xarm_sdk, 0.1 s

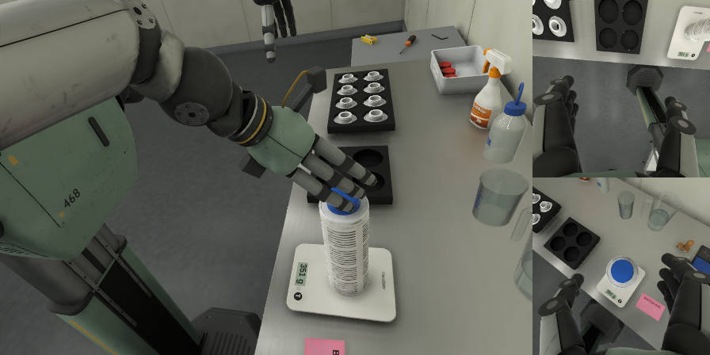R 539 35 350, 48 38 -79, 63 -77 1, 112, tips 0 -66 145, 23 64 146, 0 64 147, -23 64 147. L 408 384 425, 0 0 -100, 0 -100 0, 126, tips 0 76 145, 23 -74 147, 0 -74 147, -23 -74 147. Camera 590 -323 654, -30 71 -64, 95 22 -20
right.set_servo_cartesian([539.3, 34.7, 349.9, 179.4, -37.9, 39.7])
right.set_gripper_position(756)
right.move_thumb(0.0, -65.9, 144.8)
right.move_index(23.0, 64.4, 146.4)
right.move_middle(0.0, 64.0, 146.7)
right.move_ring(-23.0, 63.6, 147.0)
left.set_servo_cartesian([407.7, 384.4, 425.1, 179.9, 0.1, 0.0])
left.set_gripper_position(850)
left.move_thumb(0.0, 75.7, 144.9)
left.move_index(23.0, -74.1, 146.5)
left.move_middle(0.0, -74.1, 146.5)
left.move_ring(-23.0, -74.1, 146.5)

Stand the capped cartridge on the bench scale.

finish()
